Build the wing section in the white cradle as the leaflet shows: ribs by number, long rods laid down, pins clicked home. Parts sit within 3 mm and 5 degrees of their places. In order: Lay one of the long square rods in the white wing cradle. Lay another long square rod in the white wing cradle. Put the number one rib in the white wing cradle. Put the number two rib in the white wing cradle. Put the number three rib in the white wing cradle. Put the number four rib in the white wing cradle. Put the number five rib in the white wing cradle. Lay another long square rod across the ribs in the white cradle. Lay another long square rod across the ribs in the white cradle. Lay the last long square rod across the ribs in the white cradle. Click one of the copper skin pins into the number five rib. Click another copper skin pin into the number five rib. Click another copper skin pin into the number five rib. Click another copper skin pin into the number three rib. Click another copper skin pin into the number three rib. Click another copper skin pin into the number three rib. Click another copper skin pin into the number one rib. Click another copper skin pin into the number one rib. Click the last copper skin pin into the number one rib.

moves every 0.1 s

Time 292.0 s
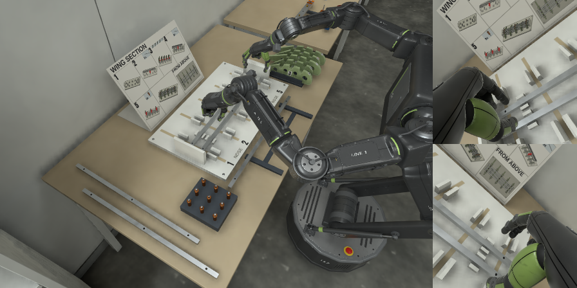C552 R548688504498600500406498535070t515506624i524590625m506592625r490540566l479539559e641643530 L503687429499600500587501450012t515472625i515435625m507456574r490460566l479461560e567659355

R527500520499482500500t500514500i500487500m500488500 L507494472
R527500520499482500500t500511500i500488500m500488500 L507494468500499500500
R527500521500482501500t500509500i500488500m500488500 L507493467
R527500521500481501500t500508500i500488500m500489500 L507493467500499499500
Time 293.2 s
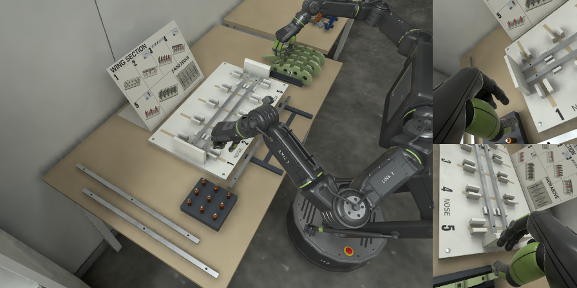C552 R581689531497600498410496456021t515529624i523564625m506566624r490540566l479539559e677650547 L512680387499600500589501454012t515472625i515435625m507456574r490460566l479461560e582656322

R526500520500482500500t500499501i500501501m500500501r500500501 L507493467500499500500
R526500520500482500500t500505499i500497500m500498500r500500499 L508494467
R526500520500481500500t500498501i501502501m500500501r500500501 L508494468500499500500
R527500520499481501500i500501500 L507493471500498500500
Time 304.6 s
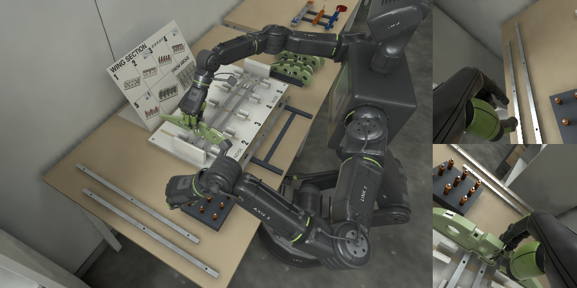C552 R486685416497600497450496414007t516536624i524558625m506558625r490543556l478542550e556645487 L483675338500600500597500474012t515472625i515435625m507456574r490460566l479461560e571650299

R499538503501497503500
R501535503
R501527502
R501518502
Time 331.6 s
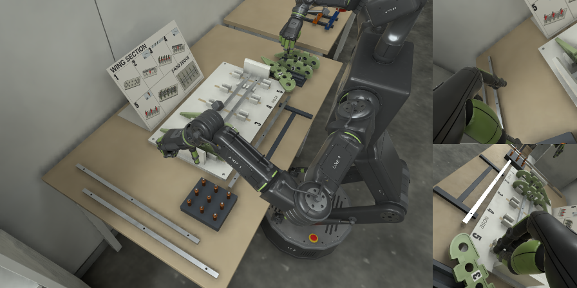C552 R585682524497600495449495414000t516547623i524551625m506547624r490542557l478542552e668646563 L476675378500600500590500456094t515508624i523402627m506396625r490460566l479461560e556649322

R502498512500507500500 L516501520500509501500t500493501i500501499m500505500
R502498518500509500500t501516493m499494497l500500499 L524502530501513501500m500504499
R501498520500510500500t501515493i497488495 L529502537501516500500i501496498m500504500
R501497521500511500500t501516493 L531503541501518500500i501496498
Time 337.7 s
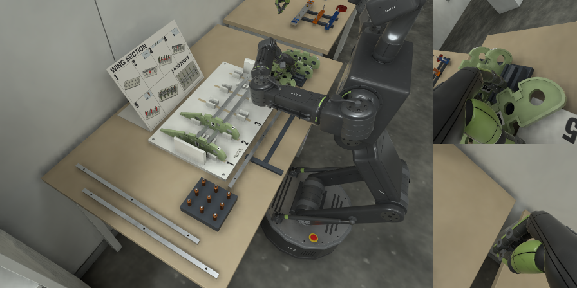C552 R585675604500600500410500543000t516548623i525551626m505546623r490542558l478541552e672645562 L586714523505599510408509462085t515503624i523403625m506403626r490460566l479461560e545664438

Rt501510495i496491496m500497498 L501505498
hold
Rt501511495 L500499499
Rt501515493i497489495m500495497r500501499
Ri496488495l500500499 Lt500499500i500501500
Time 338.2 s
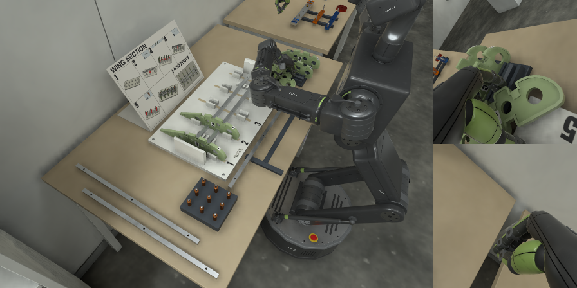C552 R585675604500600500410500543000t516548622i525551626m506546623r490542558l478541552e672645562 L586715523505599510408509462085t515503624i523403625m506403626r490460566l479461560e545665438

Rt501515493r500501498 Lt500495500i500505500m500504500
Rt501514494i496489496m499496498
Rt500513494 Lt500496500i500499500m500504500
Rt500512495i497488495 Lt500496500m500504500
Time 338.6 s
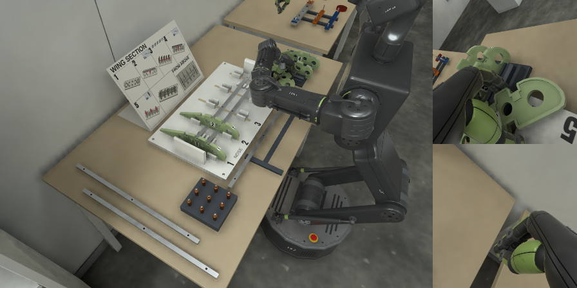C552 R585675604500600500410500543000t516548622i524552626m506546623r490543556l478541551e672645562 L586715523505599510408509462077t515498625i523407625m506406626r490460566l479461560e545665438

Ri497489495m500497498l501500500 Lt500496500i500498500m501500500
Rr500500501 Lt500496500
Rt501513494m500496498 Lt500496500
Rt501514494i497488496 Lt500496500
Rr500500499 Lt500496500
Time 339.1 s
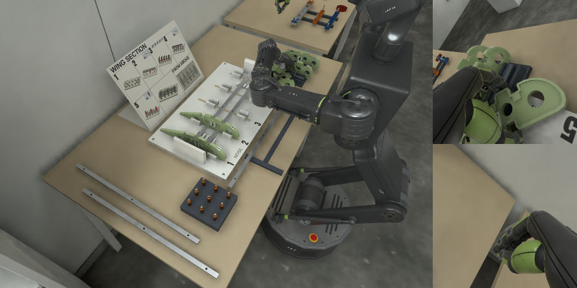C552 R585675604500600500410500543000t516549622i525552626m506546623r490543557l478541551e672645562 L586715523505599510408509462073t515493625i523405625m507406626r490460566l479461560e545665438

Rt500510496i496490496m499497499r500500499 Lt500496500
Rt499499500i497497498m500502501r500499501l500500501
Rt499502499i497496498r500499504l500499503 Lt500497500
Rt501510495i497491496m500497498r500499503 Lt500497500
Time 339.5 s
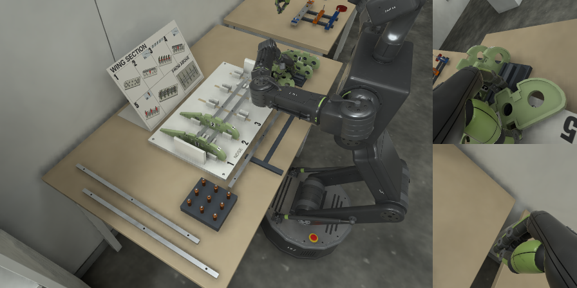C552 R585675604500600500410500543000t516548623i524553626m506546623r490542558l478541553e672645562 L586715523505599510408509462069t515489625i523405625m507406626r490460566l479461560e545665438

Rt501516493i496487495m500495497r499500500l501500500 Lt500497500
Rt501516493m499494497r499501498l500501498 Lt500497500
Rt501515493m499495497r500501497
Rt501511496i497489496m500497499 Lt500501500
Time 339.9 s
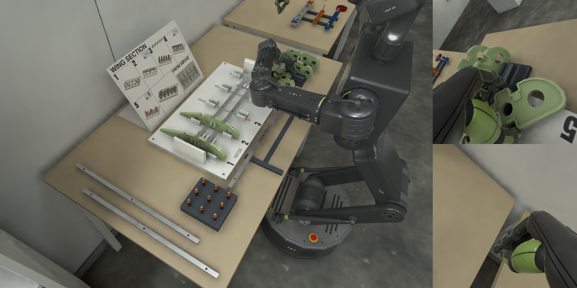C552 R585675604500600500410500543000t515549622i524552626m505546623r490542558l478541552e672645562 L586715523505599510408509462067t515487625i523405625m507406626r490460566l479461560e545665438

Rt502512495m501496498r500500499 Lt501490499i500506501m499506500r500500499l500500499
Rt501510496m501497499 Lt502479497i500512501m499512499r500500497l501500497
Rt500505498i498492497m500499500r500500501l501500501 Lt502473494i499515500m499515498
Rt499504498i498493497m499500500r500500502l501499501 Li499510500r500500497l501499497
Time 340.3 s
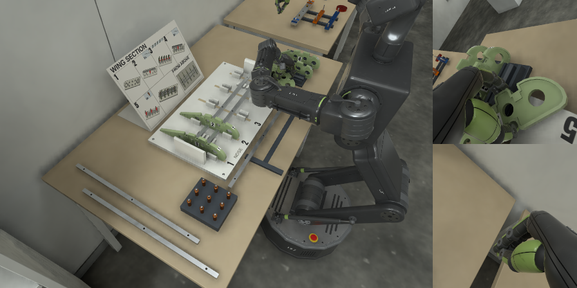C552 R585675604500600500410500543000t517548623i525553626m506546623r490542557l478541552e672645562 L586715523505599510408509462053t515479624i523411626m506411625r490460563l479461557e545665438

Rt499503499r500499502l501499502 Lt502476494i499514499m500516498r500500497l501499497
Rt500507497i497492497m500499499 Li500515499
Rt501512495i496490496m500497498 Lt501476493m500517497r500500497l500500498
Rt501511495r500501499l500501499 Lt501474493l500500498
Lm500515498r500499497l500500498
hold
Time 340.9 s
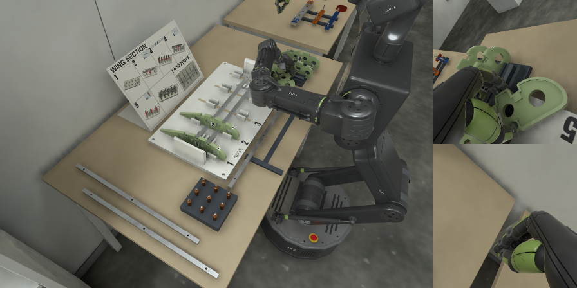C552 R585675604500600500410500543000t516549622i524553626m505546623r490542558l478541553e672645562 L586715523505599510408509462052t515479624i524412626m506412625r490459558l479460553e545665438

Rt501511495i497489496r500500499
Rm500496498 Lr499499498l500499499
hold
Rt501510496i498489496m500497499
Rt501509496m500498499 Lr500498499l500499499
Rt500508496i498490496
Rt500507497i497491497
Rt500509496i497491496r500500501
Rt500510496m500498499
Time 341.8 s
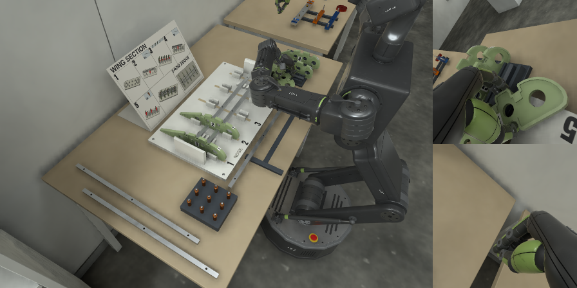C552 R585675604500600500410500543000t516549623i525552626m506546623r490542558l478541553e672645562 L586715523505599510408509462052t515479624i524412626m507412625r490457556l478458551e545665438

Rt500509496
Rt501511495i496490496m500497498r500500499
Rt501512495
Rm500496498
Rm500497498l500500499
Rt500509496i497490496m500497499
Rt500508496i497491496m499498499l501500500
Rl501500501
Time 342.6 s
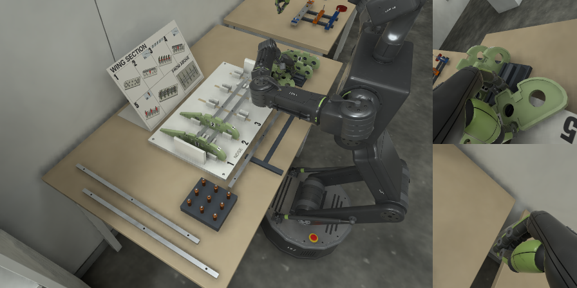C552 R585675604500600500410500543000t517549623i525553626m506546623r490542557l478541552e672645562 L586715523505599510408509462052t515479624i524412626m507412625r490457556l478458551e545665438

Rt500510496i497490497m500497499r500500501 L501497499
Rt501515493i496488495m500495497r499500500 L501491499
Rt501511495i496489496m500496498r500500499l500500499 L501483499
Rt499504498i497493497m499500500r500500499l500499500 L501476498e498485503
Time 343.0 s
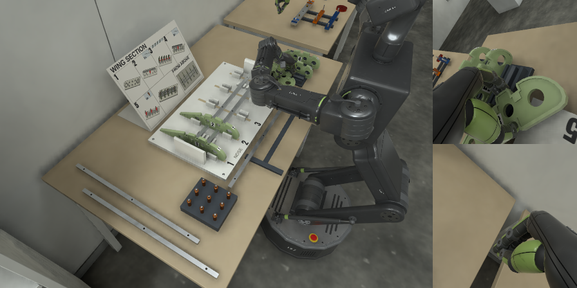C552 R585675604500600500410500543000t517549622i525552626m506546623r490542558l479541553e672646562 L586712523505599510408509462053t515479624i524413626m507412626r490457556l478458551e544663438

Rt500507497i497492497m500499499r500500501 L500469498e497481502
Rt500509496i497491496m500498499r500500501l500500501 L500460498501500500500e497479502
Rt501512495i497490496m500497498 L501456499e498473503
Rr500500499l500501500 L501453499e499466503
